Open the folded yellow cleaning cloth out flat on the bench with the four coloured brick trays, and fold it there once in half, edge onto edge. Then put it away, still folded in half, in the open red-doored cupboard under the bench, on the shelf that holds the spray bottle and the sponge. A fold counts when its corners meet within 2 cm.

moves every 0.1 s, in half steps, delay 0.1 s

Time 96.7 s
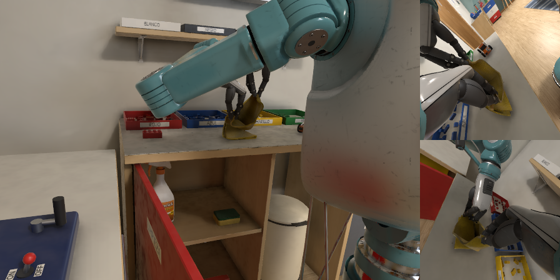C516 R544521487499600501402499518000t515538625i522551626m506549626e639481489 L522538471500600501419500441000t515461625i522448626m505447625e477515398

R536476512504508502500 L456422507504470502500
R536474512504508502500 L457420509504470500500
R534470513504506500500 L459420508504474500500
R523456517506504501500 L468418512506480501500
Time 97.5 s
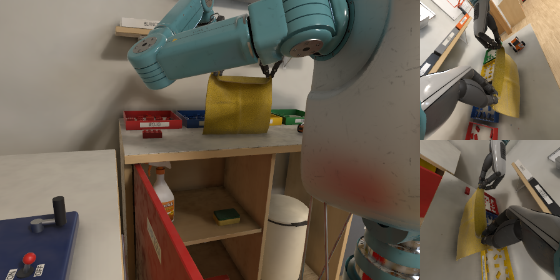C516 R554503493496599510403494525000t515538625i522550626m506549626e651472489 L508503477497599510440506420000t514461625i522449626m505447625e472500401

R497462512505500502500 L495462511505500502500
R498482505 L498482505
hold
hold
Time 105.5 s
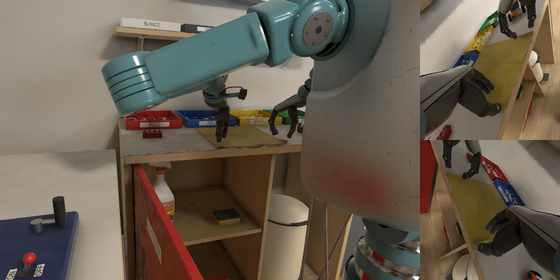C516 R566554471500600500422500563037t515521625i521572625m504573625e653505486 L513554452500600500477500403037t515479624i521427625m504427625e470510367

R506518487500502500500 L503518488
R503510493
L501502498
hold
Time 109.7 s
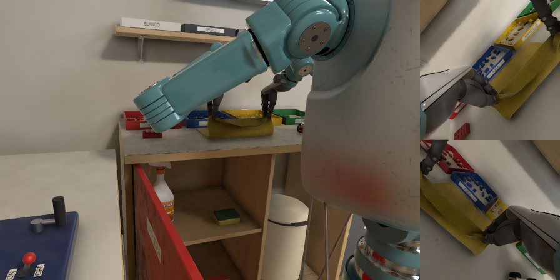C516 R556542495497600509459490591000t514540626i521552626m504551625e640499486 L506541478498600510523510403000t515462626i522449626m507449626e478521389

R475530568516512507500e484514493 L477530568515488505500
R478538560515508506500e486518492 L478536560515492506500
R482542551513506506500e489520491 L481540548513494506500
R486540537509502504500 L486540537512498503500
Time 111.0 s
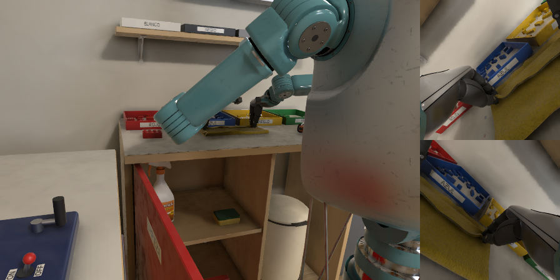C516 R549555516492597524469474592000t514540625i521551626m504551625e634506483 L499555499492597524531526409000t515462626i522449626m507449626e487530397

Rt502496498i500509500m500511500 Lt501502497i499491500m498489499
Rt501486499i500514500m500515500 Lt501511499i499487500m499488500
Rt502485500i500516500m501514501 Lt501513499i499482500m499486500
Rt501486500i500512499 Lt500512500i499488499
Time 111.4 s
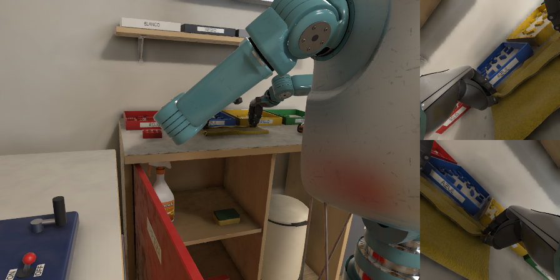C516 R549555516492597524469474592006t515538624i521558626m504560625e634506483 L499555499491597525531526409007t515464624i521442626m504441625e487530396

Rt500495500i500503499m500502500 Lt500504500i500496499m500496500
Rt500499500
Li501502500m500501500
Rt500501500 Lt500497500i501500500
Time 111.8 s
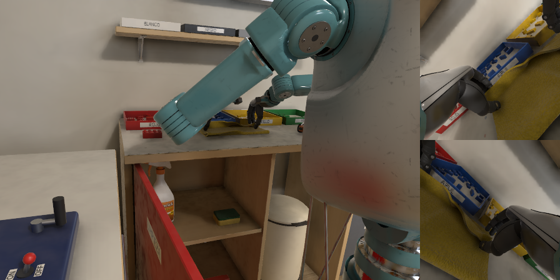C516 R549555516492597524469474592026t515526624i521568625m504567625e634506483 L499555499491597525531526409026t515473624i521432625m504433625e487530396

Ri500501500 Lt500493499i500502500m500502499
R500496500t500504500i500499500m500499500 L500496500t500491498i499503499m500502499
R500488500t500508498i500496499m500497499 L500488500m500502499
R500476500t501509498i500495499 L500474500t500497500e489484506
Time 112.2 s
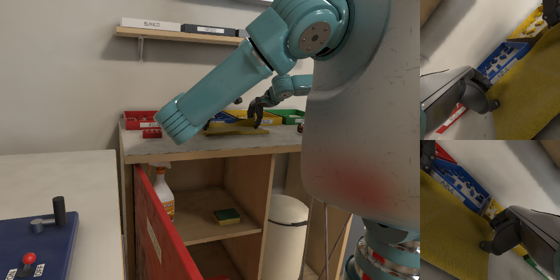C516 R549555516492597524469474592025t515527624i521567625m504567625e634506483 L499555499491597525531526409019t515468623i521434625m504434625e487530396

R500470500t500498500i500500501m500501500 L500470500t500507502i500499501m500499501e488482508
R500472500i500502501 L500474500e493488506
R500482500t499493502m500502501 L500482500e498494505
R499490502 Lm500499500e499498502
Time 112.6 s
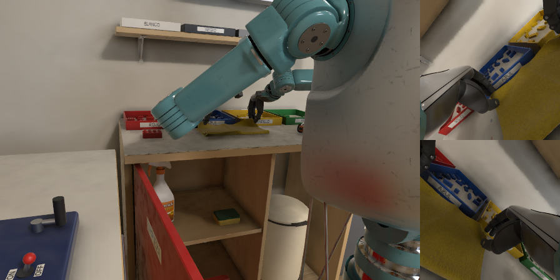C516 R549550516492597524469474592020t516531623i521565625m504566625e634503484 L499550499491596525531526409020t515470624i521434625m504434625e485527398

L500498500
R500500500
hold
L499498497498504499500t500505500i501495500m500496500
L498492495496508498500t500508500i501493500m500493500
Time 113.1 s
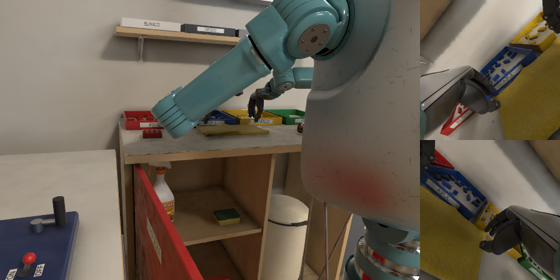C516 R549548516492597524469474592024t515527625i521566625m504566625e634503484 L499548499491597525531526409023t515472625i521434625m504434625e485527398

L495486491494514499500t500507500
L495478487492522499500i500496500
L494476484490528498500
L496478485490532498500
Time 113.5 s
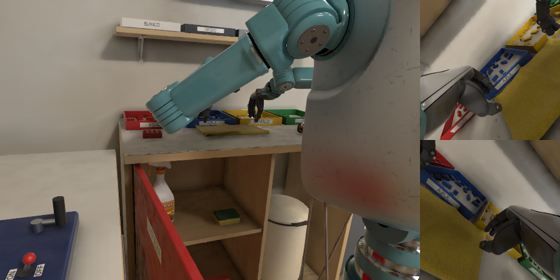C516 R549548516492597524469474592024t515527625i521566625m504566625e634503484 L498546497494597522524523406036t515479625i522428625m504427625e481523397

L494486489492532499500
L494496493496534500500
L496502494497534501500
L498502495498534499500
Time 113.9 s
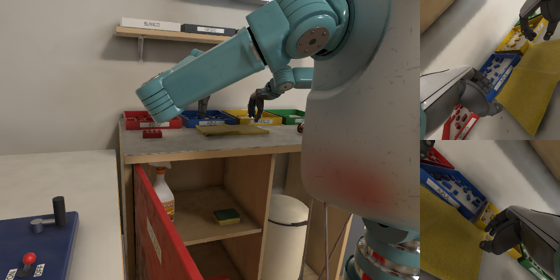C516 R549548516492597524469474592024t515527625i521566625m504566625e634503484 L497543494499599516498516401038t515480625i521427625m504427625e477517395

L497502497498536499500
L497504497497536501500
L497504497497534501500
L497504497497534501500
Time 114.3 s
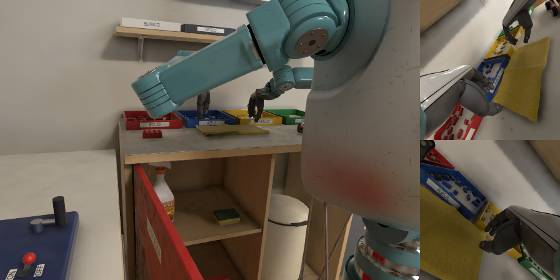C516 R549548516492597524469474592024t515527625i521566625m504566625e634503484 L497543493503599515476515404038t515480625i521427625m504427625e475514395

L497504497497536501500
L497504497497536501500
L497504497497534501500
L497504497497534501500
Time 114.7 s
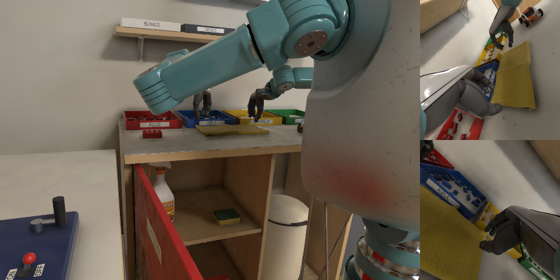C516 R549548516492597524469474592024t515527625i521566625m504566625e634503484 L496544492506599512449513415038t515480625i521427625m504427625e476513398

L497502497497536501500
L497502497497536501500
L497504497499534502500
L497504497499534502500
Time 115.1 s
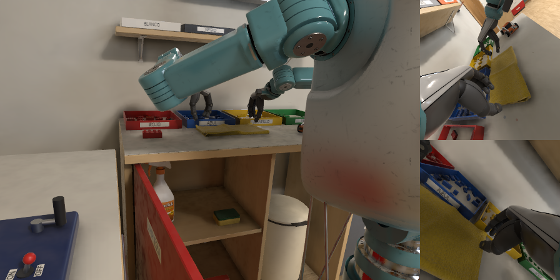C516 R549548516492597524469474592024t515527625i521566625m504566625e634503484 L496545491507599509431511429038t515480625i521426625m504427625e477512403

L497504497497534503500
L497502497497532503500
L499502497497528501500
L499502497498520499500
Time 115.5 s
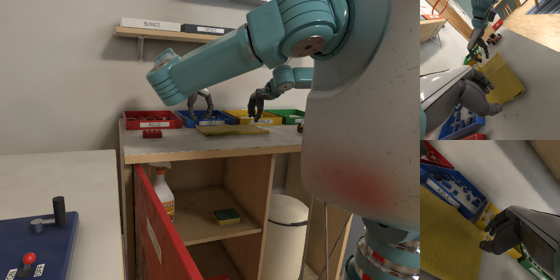C516 R549548516492597524469474592024t515527625i521566625m504566625e634503484 L495546490508600505413509451038t515480625i521426625m504427625e480510410

L498502499499512502500
hold
L500500500
hold
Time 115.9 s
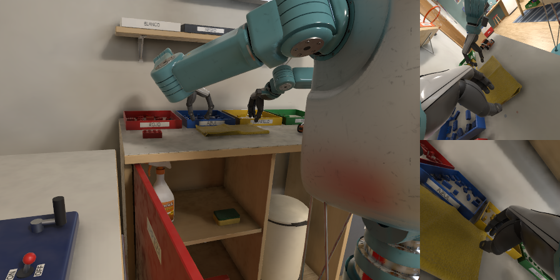C516 R549548516492597524469474592024t515527625i521566625m504566625e634503484 L495546490508600504409509460038t515480625i521426625m504427625e481509414

hold
R498506504493498497500
R497512507485498494500
R494516513475498491500
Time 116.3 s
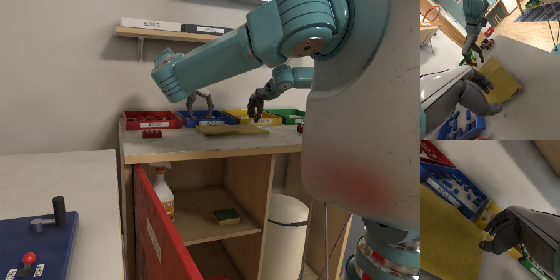C516 R549549516493598521468478592024t515527625i521566625m504566625e634503484 L495546490508600504409509460038t515480625i521426625m504427625e481509414

R494520515470500489500
R494524513475500491500
R494524508483498495500
R499520508
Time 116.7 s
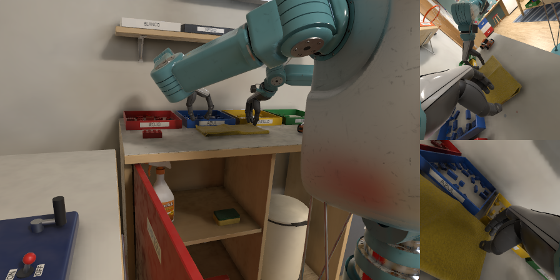C516 R548554518500600503467497594024t515527625i521566625m504566625e629502483 L495546490508600504409508460038t515480625i521426625m504427625e481509414

R499514508
R500508509
R502504510
R503496508e502490505
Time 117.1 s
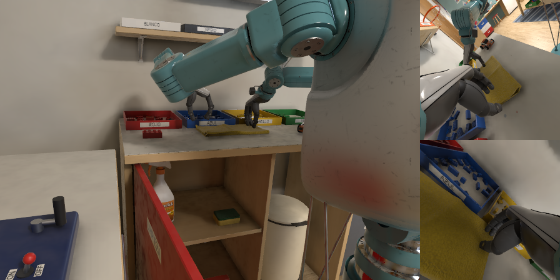C516 R547557520500600500466500594024t515527625i521566625m504566625e628503482 L495546490508600504409509460038t515480625i521426625m504427625e481509414

R503488503
R501484498
R502484496
R502490496
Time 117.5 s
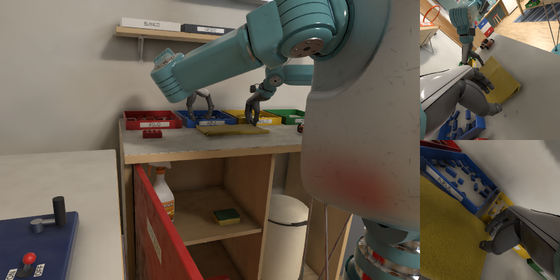C516 R548554520500600501466500594024t515527625i521566625m504566625e629501483 L495546490508600504409509460038t515480625i521426625m504427625e481509414

hold
hold
R506486496
R512470492502500501500
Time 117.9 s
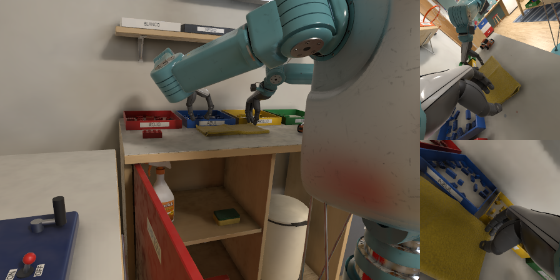C516 R548553520500600500466500594024t515527625i521566625m504566625e629501483 L495546490508600504409509460038t515480625i521426625m504427625e481509414

R523448486504498502500
R533432479504496502500
R540420478504494502500
R545416478502494501500e549458517
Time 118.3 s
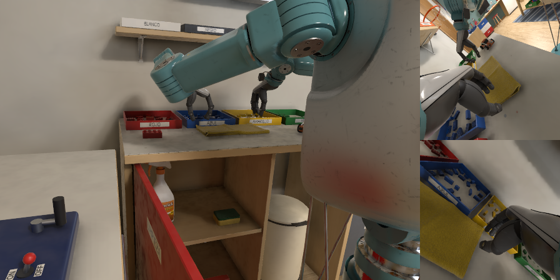C516 R554541517499600503465496593024t515527625i521566625m504566625e636497486 L495546490508600504409509460038t515480625i521426625m504427625e481509414

R546414479500494500500e547452516
R546414479498494499500
R546414481497494497500
R546412481497492497500
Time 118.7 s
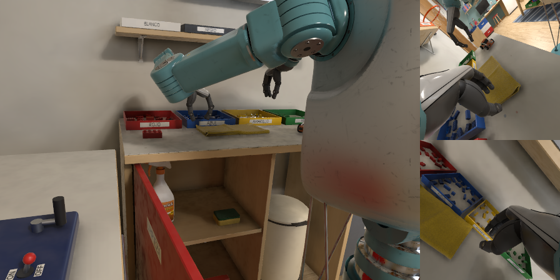C516 R564523512498600504460495592024t515527625i521566625m504566625e646488489 L495546490508600504409509460038t515480625i521426625m504427625e481509414

R547412481496492498500
R547414481496494498500
R546414481496494498500e531452498
R546414481496494498500e532450497
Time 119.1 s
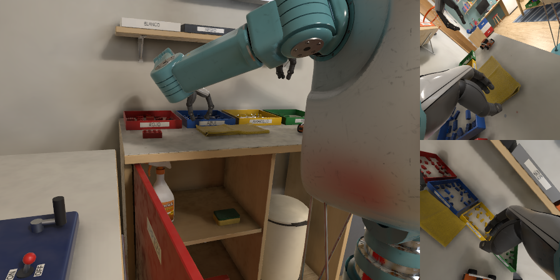C516 R573504508499600502456497590024t515527625i521566625m504566625e654480490 L495546490508600504409509460038t515480625i521426625m504427625e481509414

R545416482496494498500
R542424484497494497500
R530442487499494497500
R519462491498496499500
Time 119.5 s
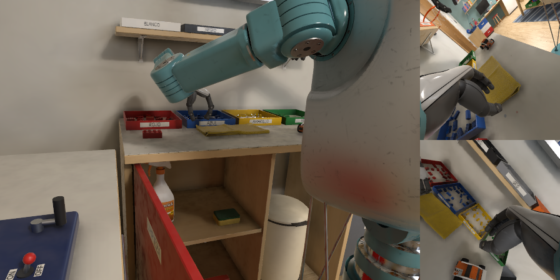C516 R583487504500600501452499588024t515527625i521566625m504566625e660471489 L495546490508600504409509460038t515480625i521426625m504427625e481509414

R511482496
hold
hold
hold
L504510502
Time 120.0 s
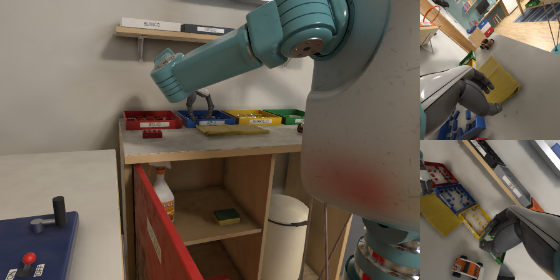C516 R585484503500600500451500587024t515527625i521566625m504566625e662468489 L495546490508600504409509460038t515480625i521426625m504427625e481509414

L509522504
L515536506500502500500
L516544507
L516540507
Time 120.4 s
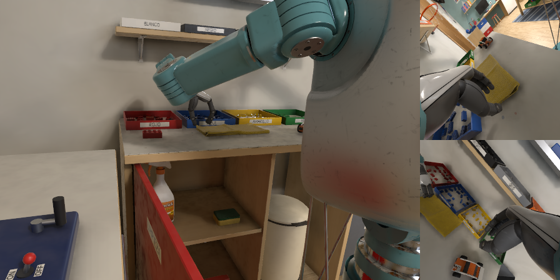C516 R585484503500600500451500587024t515527625i521566625m504566625e662468489 L497552491508600504408508461038t515480625i521426625m504427625e483511414

L512528503
L505514502
hold
hold
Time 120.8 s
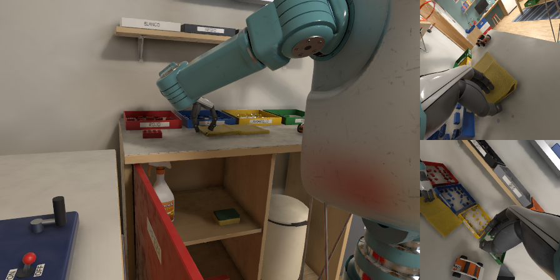C516 R584484503500600500451500587024t515527625i521566625m504566625e662468489 L499557492508600504408509461038t515480625i521427625m504427625e485513415

hold
L502504501t500493500i500505500m500505500
L504510502
L505508502i500505500m500505500
L505504502t500495500i500505500m500505500
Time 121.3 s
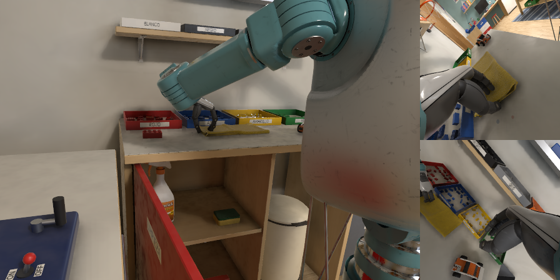C516 R585484503500600500451500587024t515527625i521566625m504566625e662468489 L500558492508600504408509461029t515474625i521430625m504430625e485514415

L505502502t500495500i500505500m500505500
L505502502t500495500i500505500m500505500
L505502502t500495500i500505500m500505500
L504502502t500495500i500505500m500505500
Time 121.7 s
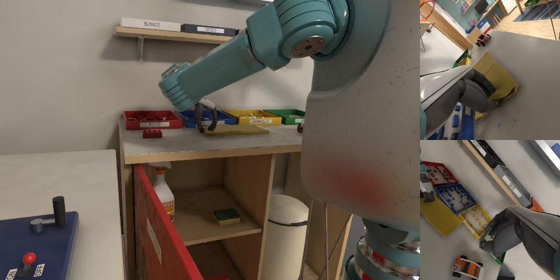C516 R585484503500600500451500587024t515527625i521566625m504566625e662468489 L501558493508600504408509461018t515469625i521436625m504436625e485514415

L504504502t500495500i500505500m500505500
L505504502t500495500i500506500m500505500
L505504502t500495500i500506500m500505500
L504504502t500494500i500506500m500505500
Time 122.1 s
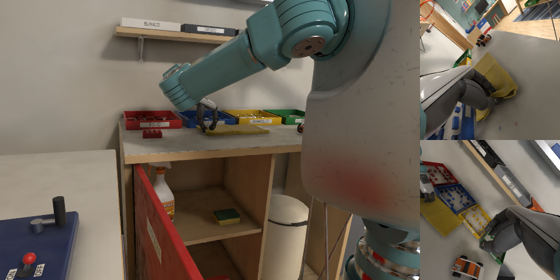C516 R585484503500600500451500587024t515527625i521566625m504566625e662468489 L502558493508600504408509461008t515464625i521441626m504441625e486514416

L504504502t500493499i500507499m500505500
Lt500491499i500507499m500505500
L502504501t500495499i500508499m500506500
Li499502499m500506499
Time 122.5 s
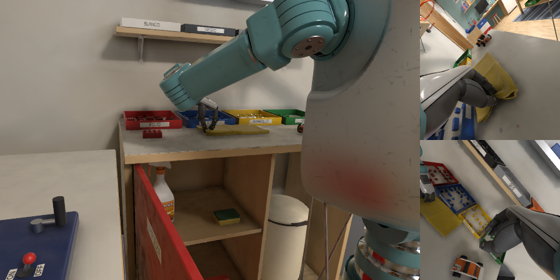C516 R585484503500600500451500587024t515527625i521566625m504566625e662468489 L503557493508600504408509461004t515464626i522445626m504445626e486514416

Lt500492498i499504499m500502499
Lt501479494i498511496m501505497
Lt503468487i498520492m501509495
Lt504461481i498525488m501512493
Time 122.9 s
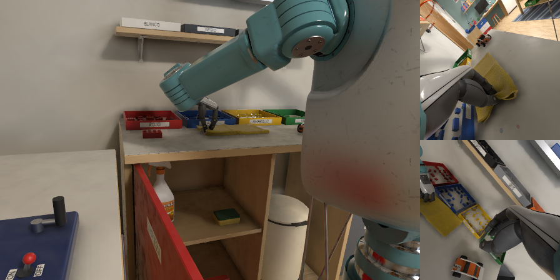C516 R585484503500600500451500587024t515527625i521566625m504566625e662468489 L503557493508600504408509461002t515463626i521446627m504446626e486514416

hold
hold
L503496499e495492502
L506484501497500503500
L509464504497500507500
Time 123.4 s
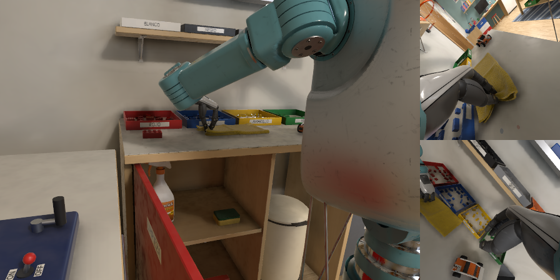C516 R584484503500600500451500587024t515527625i521566625m504566625e662468489 L503556493507600503408508461000t515462626i521447626m504447625e486513416

L511444505497500507500
L510432502497500507500
L507424499497500507500
L502416495498500505500
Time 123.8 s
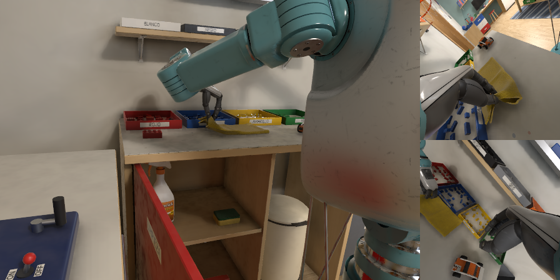C516 R584484503500600500451500587024t515527625i521566625m504566625e662468489 L505544494502600501408502461000t515462626i521447626m504447625e484509418

L498410490
L496406485
L494402484500498500500
L494400484
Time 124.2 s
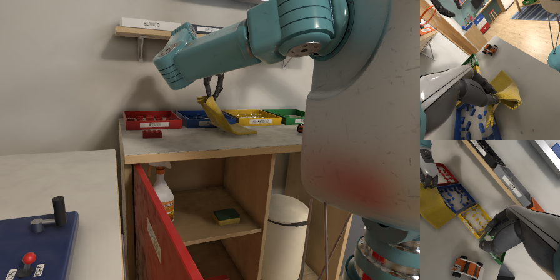C516 R584484503500600500451500587024t515527625i521566625m504566625e662468489 L505525491500600501408500461000t515462626i521447626m504447625e482501419

L494402484498498499500e489448504
L494406484
L494414484
L496434489
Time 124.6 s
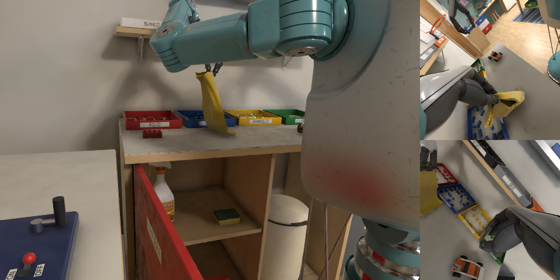C516 R585484503500600500451500587024t515527625i521566625m504566625e662468489 L503504488500600500409500459000t515462626i521447626m504447625e480491420

L499458493500498500500
L499480497
hold
L500500500
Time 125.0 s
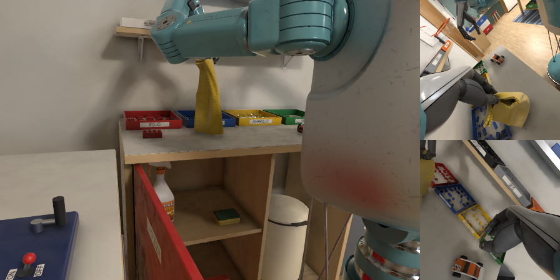C516 R584484503500600500451500587024t515527625i521566625m504566625e662468489 L503496487500600500409500458000t515462626i521447626m504447625e480486421

hold
hold
hold
hold
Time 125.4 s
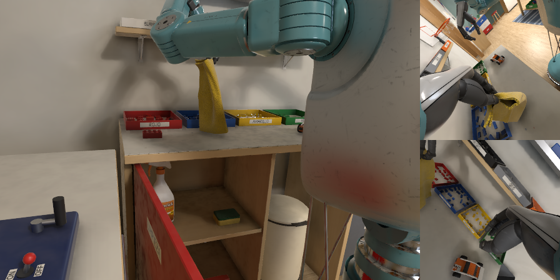C516 R584484503500600500451500587024t515527625i521566625m504566625e662468489 L503496486500600500409500458000t515462626i521447626m504447625e480486421

hold
hold
hold
hold
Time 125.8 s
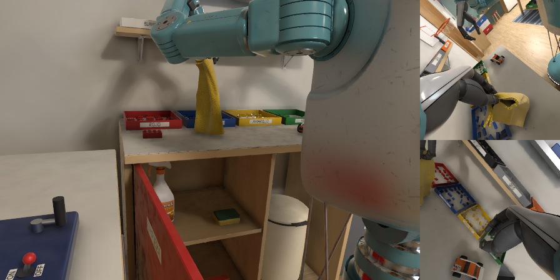C516 R584484503500600500451500587024t515527625i521566625m504566625e662468489 L503496487500600500409500458000t515462626i521447626m504447625e480486421

hold
hold
hold
hold
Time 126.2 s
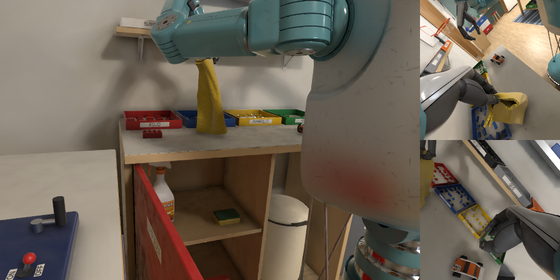C516 R585484503500600500451500587024t515527625i521566625m504566625e662468489 L503496487500600500409500458000t515462626i521447626m504447625e480486421

hold
hold
hold
hold
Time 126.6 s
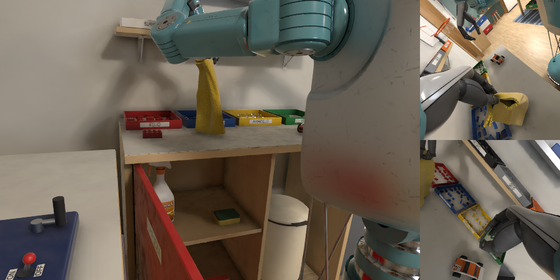C516 R585484503500600500451500587024t515527625i521566625m504566625e662468489 L503496487500600500409500458000t515462626i521447626m504447625e480486421

hold
hold
hold
hold
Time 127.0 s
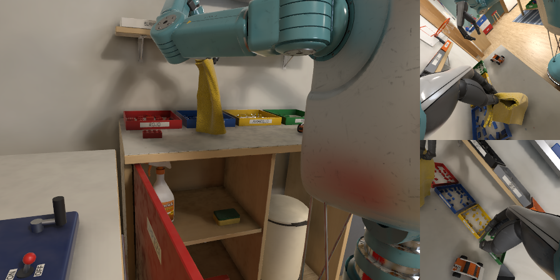C516 R585484503500600500451500587024t515527625i521566625m504566625e662468489 L503496487500600500409500458000t515462626i521447626m504447625e480486421

hold
hold
hold
hold
